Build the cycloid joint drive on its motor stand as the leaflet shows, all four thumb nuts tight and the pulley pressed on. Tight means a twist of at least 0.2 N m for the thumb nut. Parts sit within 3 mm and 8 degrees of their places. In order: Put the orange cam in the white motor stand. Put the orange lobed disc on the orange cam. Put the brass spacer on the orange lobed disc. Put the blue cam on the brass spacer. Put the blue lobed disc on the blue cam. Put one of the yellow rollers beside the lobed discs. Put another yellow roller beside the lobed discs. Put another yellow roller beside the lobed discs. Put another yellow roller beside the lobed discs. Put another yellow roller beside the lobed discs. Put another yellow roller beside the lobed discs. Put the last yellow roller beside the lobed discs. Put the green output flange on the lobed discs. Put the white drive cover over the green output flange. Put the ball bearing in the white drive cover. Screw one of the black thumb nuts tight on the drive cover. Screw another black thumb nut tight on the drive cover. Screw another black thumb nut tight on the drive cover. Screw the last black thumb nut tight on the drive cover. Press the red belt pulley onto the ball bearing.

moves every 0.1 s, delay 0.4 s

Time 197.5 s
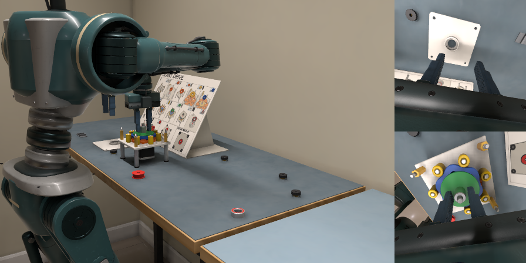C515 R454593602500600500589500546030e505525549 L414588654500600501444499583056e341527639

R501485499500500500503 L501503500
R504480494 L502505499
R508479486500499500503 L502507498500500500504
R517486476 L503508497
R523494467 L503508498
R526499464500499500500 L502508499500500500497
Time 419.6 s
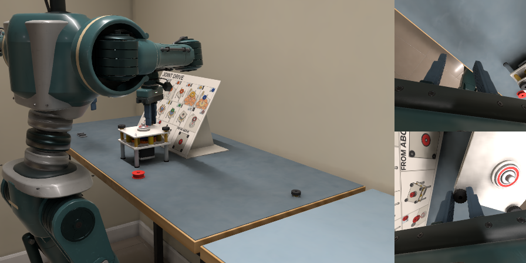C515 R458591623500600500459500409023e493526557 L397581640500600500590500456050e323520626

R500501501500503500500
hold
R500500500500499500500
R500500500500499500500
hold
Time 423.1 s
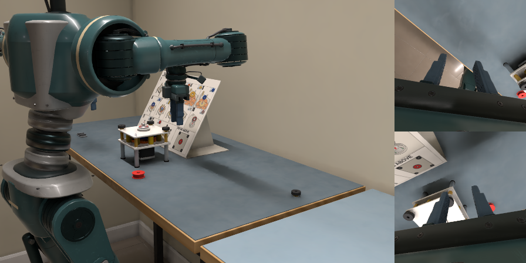C515 R486584592500600500547500412042e524520527 L397581640501600500590500456050e323520626

R525503476499481500500
R525502477500481500500
R526502477500481500500
R526503477500481500500
R526503478500481500500
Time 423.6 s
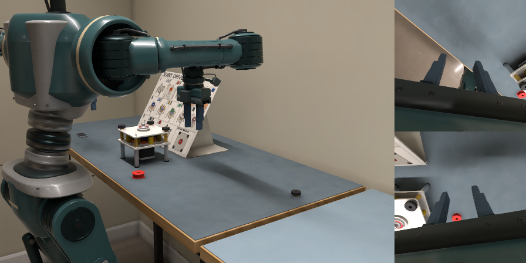C515 R500585578500600500575500434042e531520511 L396581640501600500590499456050e323520626

R526504478500481500500
R527504478500481500500e502498472
R527505478500481500500
R527505478500482499500
R528506478499481499500
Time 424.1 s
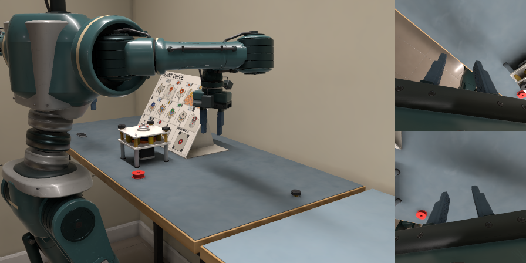C515 R514587566499600500594501465042e534521494 L396581640501600500590500456050e323520626

R528506478499481500500
R527507478500481500500
R527507479500481500500
R527508479500481500500
R527508478500481500500
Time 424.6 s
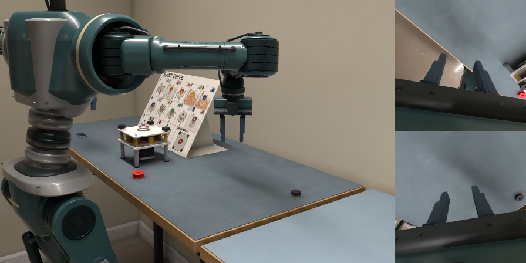C515 R530590554500600499600500501042e534522480 L397581640500600500590500456050e323519626

R526508478500481500500
R527509478500481500500
R528511478500481499500
R528512477500481499500
R528512476500481500500
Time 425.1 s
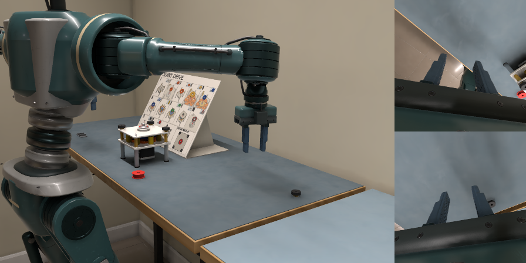C515 R544594542499600500593501536042e532523469 L397581640501600500590500456050e323519626

R530515475500481500500
R532519476500481500500
R525524481500483500500
R516527488500486499500
R508524495500491499500
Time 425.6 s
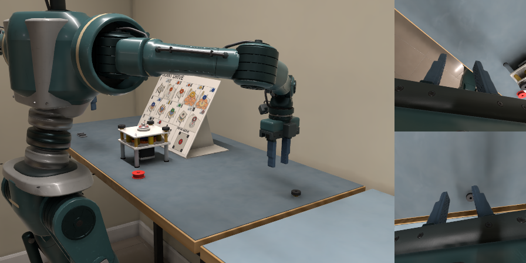C515 R560601529500600500574500567042e530525463 L396581640501600500590500456050e323519626

R502517499
R500509501
Re502497503
hold
hold
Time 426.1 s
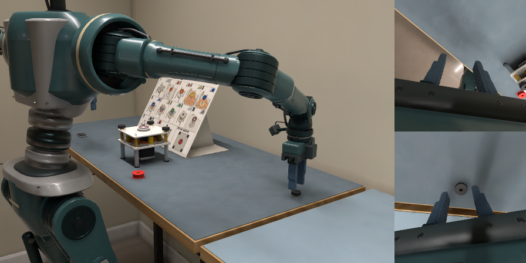C515 R568613523500600500558500581042e530530465 L397581640500600500590500456050e323519626

hold
R500504500500500500503
R501508500500500500494
R501509500
R501508500
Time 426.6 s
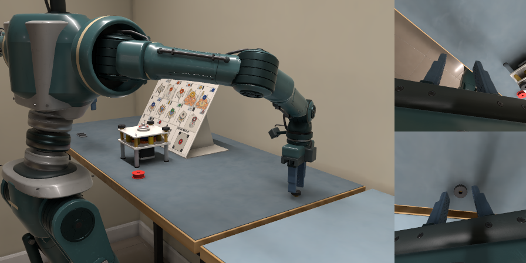C515 R569614523500600500559500581042e531529466 L397581640501600500590500456050e323520626

hold
R500501500
R500500500500500500497
hold
R500500500500500500479
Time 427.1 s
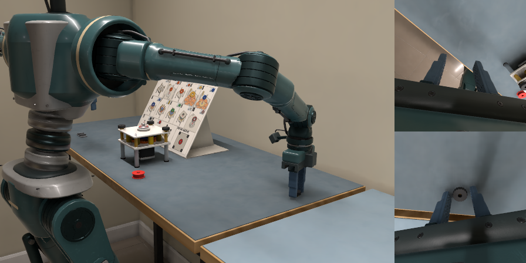C515 R569618523500600500559500581036e531530467 L397581640500600500590500456050e323520626

hold
hold
hold
hold
hold
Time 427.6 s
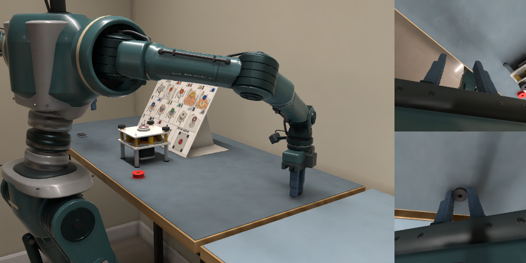C515 R569618523500600500559500581024e531530467 L397581640500600500590500456050e323520626

R500493500
R499485500500499500500
R496477503500493500500
R491473506500487500500
R483472509500483500500
R475475511499482500500
R470478513499482500500
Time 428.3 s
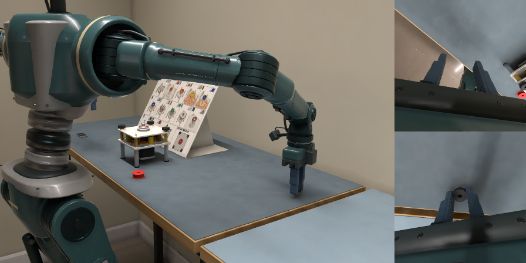C515 R569613523500600500557500582024e531528465 L397581640500600500590500456050e323520626

R468481514500481501500
R468485514500481501500
R469488514500481501500
R470489515500481500500
R469489515500482500500
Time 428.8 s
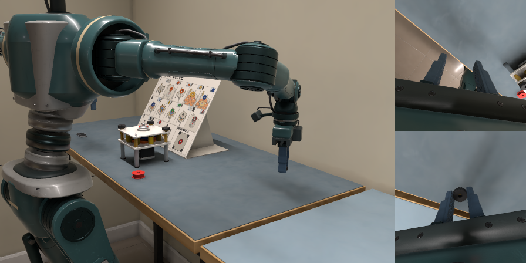C515 R556600529501600500527500596024e530524462 L396581640500600500590500456050e323520626

R468490516500482501500e504494510
R467491517500481501500
R466491517500481500500
R465492517500482500500
R465492518500482501500
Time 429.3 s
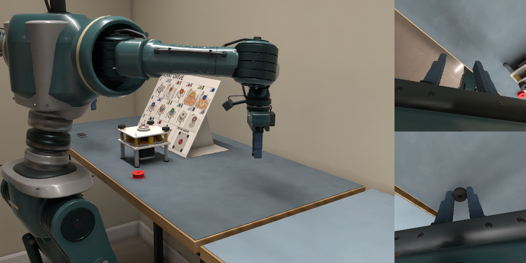C515 R539593537501600500492500600024e531522465 L397581640500600500590500456050e323520626

R465493519500481501500
R465494517500481500500e504494525
R466494516500481500500
R468494517500481500500
R469496517500482500500
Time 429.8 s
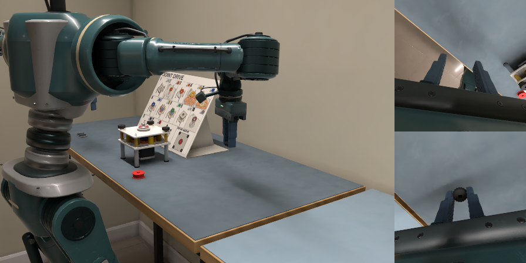C515 R520588547500600500457500590024e533521475 L396581640500600500590500456050e323519626

R470498517500482501500
R472498516500481501500
R474498514500481500500
R475498512500482500500
R476499511500482500500
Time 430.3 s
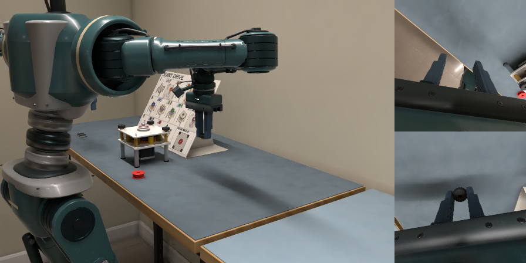C515 R502585556501600500428501569024e534519491 L397581640500600500590500456050e323520626

R477500511500481500500
R478500511500481501500
R478499511500482501500
R479499510501482500500e493496522
R479500510501481500500
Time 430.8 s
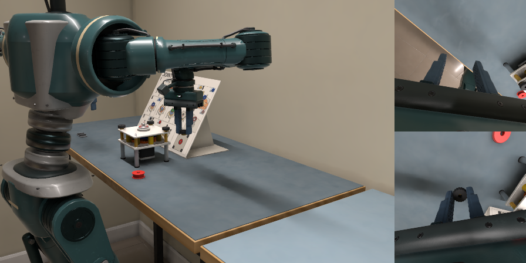C515 R488585563501600500408501539024e533519506 L396581640500600500590500456050e323520626

R479500510500481500500
R479500511500481500500
R479500512500482500500
R478499512500482500500
R478499513500481500500
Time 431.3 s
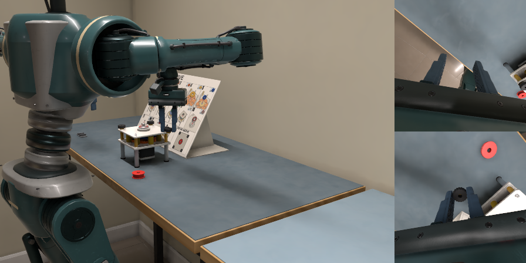C515 R476584569500600500400500504024e529519518 L396581640500600500590500456050e323520626

R478500513500481500500
R477501513501482501500
R476501514501482501500
R474503517500482500500
R474506517500483500500
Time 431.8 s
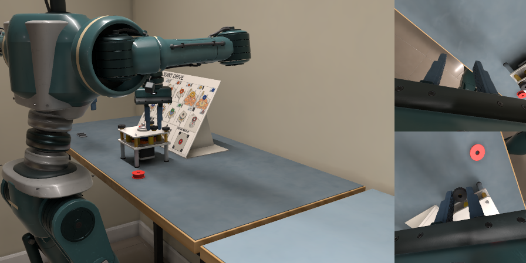C515 R464584576500600500405500468024e522519531 L397581640500600500590500456050e323520626

R484508511500490500500
R495507504501497500500
R500504500
R500501500500500500500
hold
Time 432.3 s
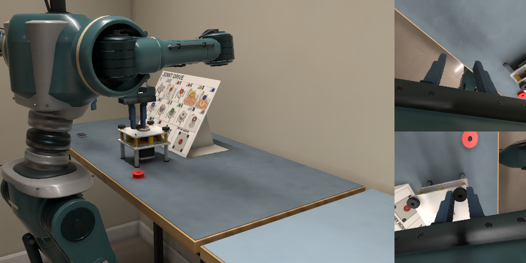C515 R451586584500600500420500440024e512521543 L396581640500600500590500456050e323520626

R500500500
hold
R501500499
R501500499
R501501500
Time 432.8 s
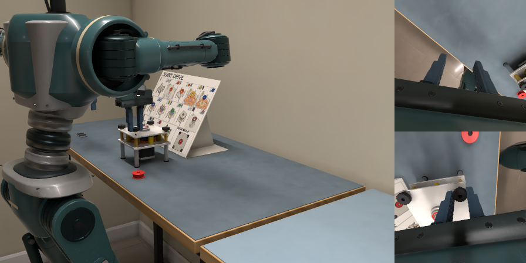C515 R450588584500600500421500439024e512522543 L396581640500600500590500456050e323520626

R500502500
R500503500
R500503500
R500502500
R500502500
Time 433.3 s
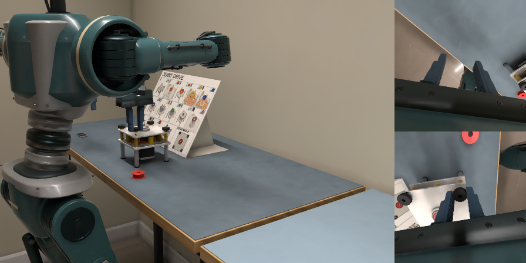C515 R451588584500600501421500439024e512522543 L396581640500600500590500456050e323520626

R500503500
R500503500
R501503500
R500502500
R500500500
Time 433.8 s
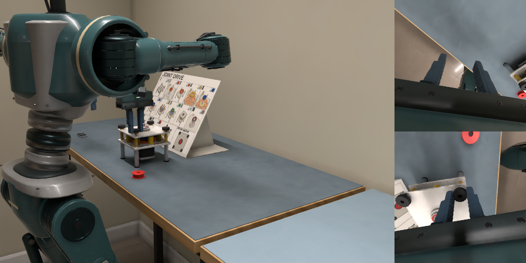C515 R451589584500600501421500439024e512523543 L396581640500600500590500456050e323520626

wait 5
R500501500
R500502500500510500500
R500503500500529500500
R500503500500541500500
R500502500500545500500
R500502500500546500500
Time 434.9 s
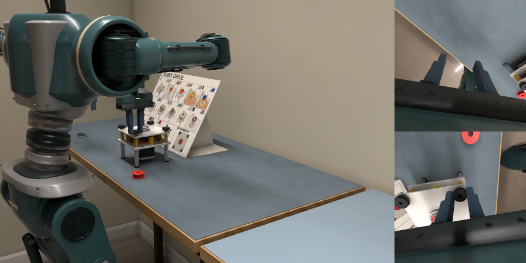C515 R450590584500600501420500440024e512523543 L396581640500600500590500456050e323520626

R500502500500546500500
R499502500500546500500
R499502500500546500500
R499502500500546500500
R499501500500546500500
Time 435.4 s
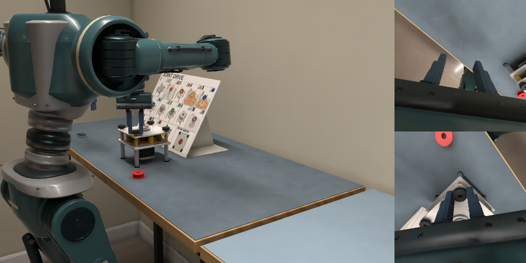C515 R451590584500600500401500513024e512525543 L397581640500600500590500456050e323520626

R499501500500546500500
R499502500500546500500
R499502500500546500500
R499502501500546501500
R498502501500546501500
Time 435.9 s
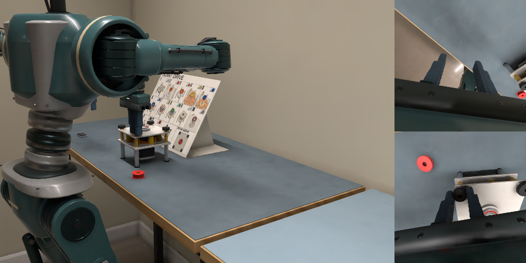C515 R451590583501600500446500584024e513526542 L397581640500600500590500456050e323520626

R498501501500546500500
R498501501500546500500
R499502501501546500500
R499502501501546500500
R499501502501546500500
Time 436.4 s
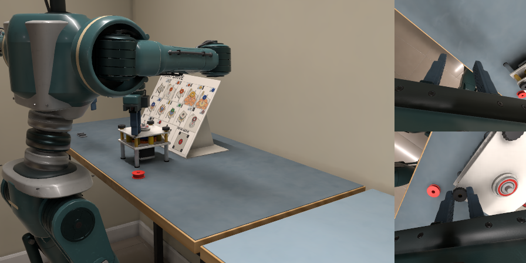C515 R451590583500600500529500596024e513529542 L397581640500600500590500456050e323520626

R499501502501546500500
R499502502501546500500
R499502502501546500500
R499501502501546500500
R500501502501546500500
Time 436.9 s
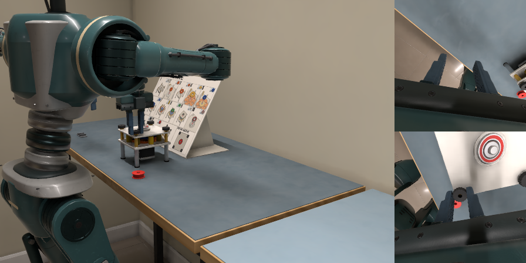C515 R450590583500600499592500540024e513531542 L397581640500600500590500456050e323520626

R500502502501546500500
R500502502500546500500
R500501502500546500500
R500501502501546500500
R500502502501547500500
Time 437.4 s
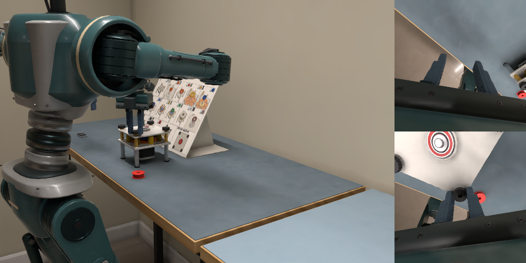C515 R450590583500600500590500456024e513534541 L396581640500600500590500456050e323520626

R500502501500547500500
R500502501500546500500
R501501501500535500500
R501501501500517500500
hold
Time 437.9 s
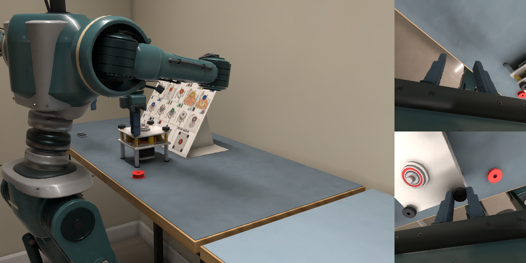C515 R450590584500600500525500403024e512538541 L396581640500600500590500456050e323520626

hold
R500501501500501500514
R500501501500501500511
hold
R500500500
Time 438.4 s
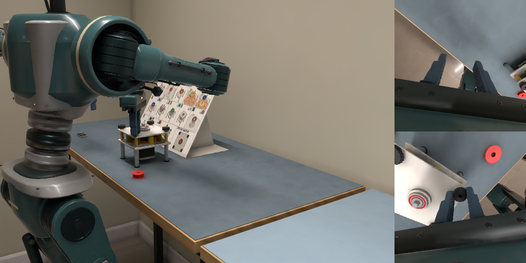C515 R450590584500600500484500401024e512540540 L396581640501600500590500456050e323520626

hold
hold
R500499500500496500500
R500499500500478500500
R500500500500460500500
R500500500500452500500
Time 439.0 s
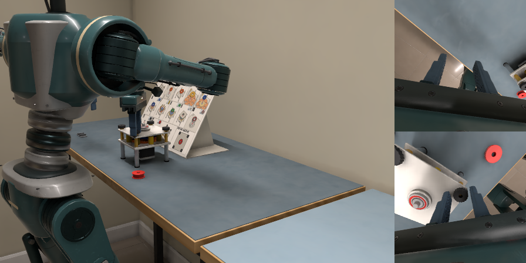C515 R450591584500600500484500401035e512540541 L397581640500600500590500456050e323520626

R500500500500450500500
R500500500500449500500
R500500500500449500500
R500500500500450500500
R500500500500450500500
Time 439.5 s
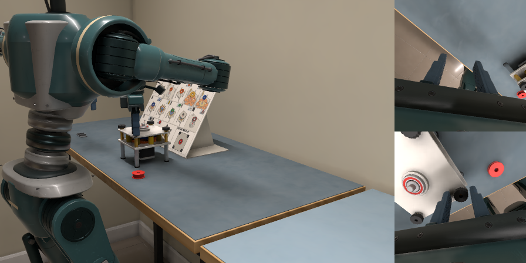C515 R450590584500600500542500409035e512537541 L397581640500600500590500456050e323520626

R500500500500450500500
R500500500500450500500
R500500500500450501500
R500501500500450501500
R500500500500450500500
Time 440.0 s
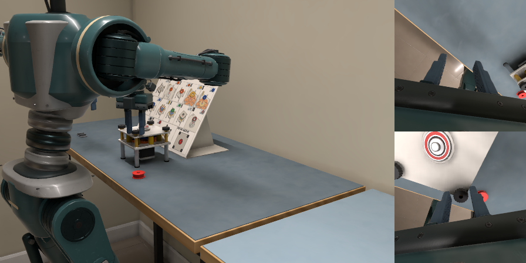C515 R450590584500600500599500483035e512533542 L397581640500600500590500456050e323520626

R500500500500449500500
R500500500500450500500
R500500500500450500500
R500500500500449500500
R500500500500449500500
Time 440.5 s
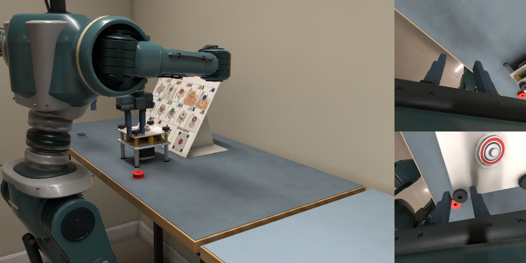C515 R450590583500600500571500571035e513530542 L397581640500600500590500456050e323520626

R500500500500450500500
R500500500500450500500
R500500500500450500500
R500500500500450500500
R500500500500449500500
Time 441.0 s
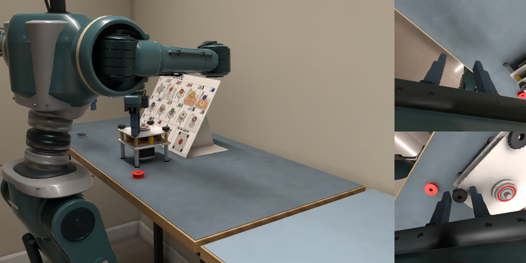C515 R451591583501600500482500598035e512528542 L397581640500600500590500456050e323520626

R500500500500449500500
R500500500500450500500
R500499500500450500500
R500500500499450500500
R500500500500453500500
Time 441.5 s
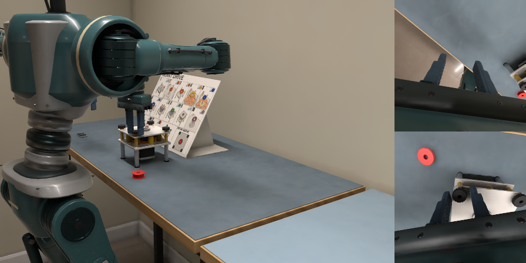C515 R451591584500600500409500542035e512526543 L397581640500600500590500456050e323520626

R500500500500471500500
R500500500500490500500
hold
hold
R500500500500500500497
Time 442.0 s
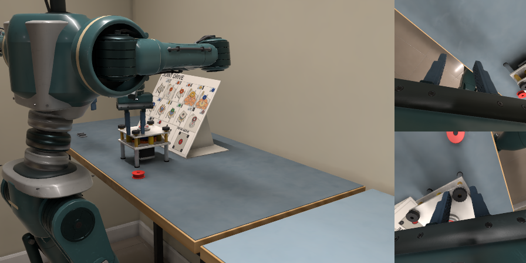C515 R450590584500600500410500456035e512524543 L396581640500600500590500456050e323520626

hold
R500500500500500500497
R500500500500501500497
R500500500500501500497
R500500500500500500497
R500500500500500500497
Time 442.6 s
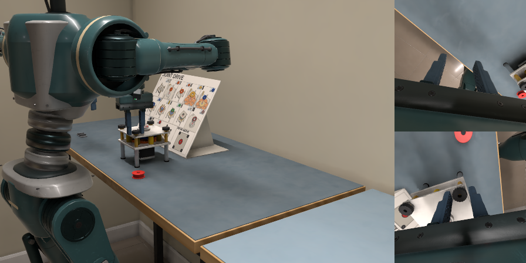C515 R450590584500600500412500452030e512524543 L397581640500600500590500456050e323520626

R500500500500500500497
hold
R500500499500500500497
hold
hold
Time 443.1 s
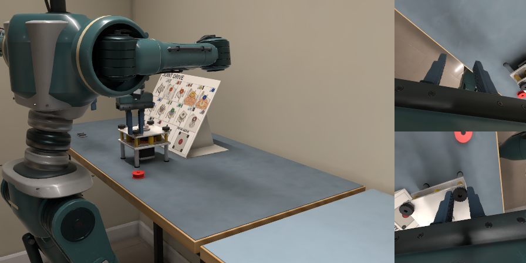C515 R450590584500600500412500453025e512524543 L396581640500600500590500456050e323520626

R500500500500510500500
R500500500500528500500
R499501499500541500500
R499501499500545500500
R499501499499546500500
R499500499499546500500
R499500499500545500500
R498500499500545500500
